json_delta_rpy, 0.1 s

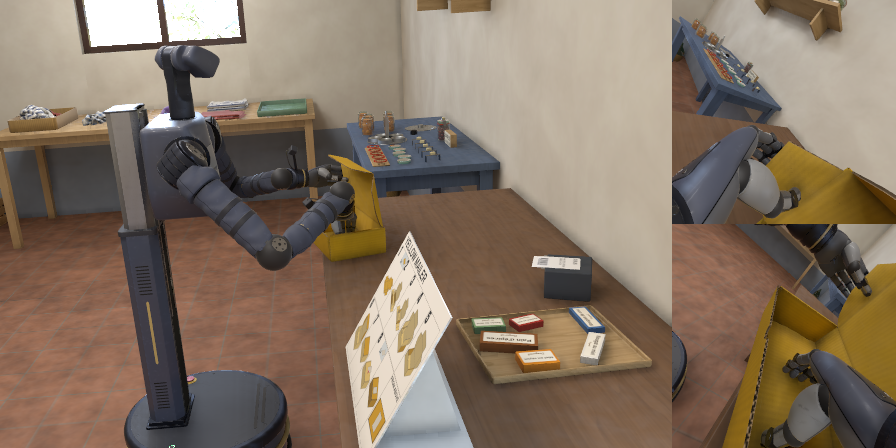R 478 6 797, 1 2 -100, 4 100 2, 83, tips 15 -2 124, 21 96 125, 4 96 126, -13 97 121, -28 97 106. L 527 235 955, 91 -38 -18, -39 -92 -7, 42, tips 15 -19 124, 21 -75 125, 4 -75 125, -12 -76 121, -27 -77 109. Base. Camera 386 -2010 1517, 4 95 -31, 100 -6 -6

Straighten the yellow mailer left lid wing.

{"left": {"position": {"x": 1.3, "y": 0.1, "z": -0.2}, "rotation": {"roll": 0.1, "pitch": 0.0, "yaw": 2.7}, "grip": 0.43}}
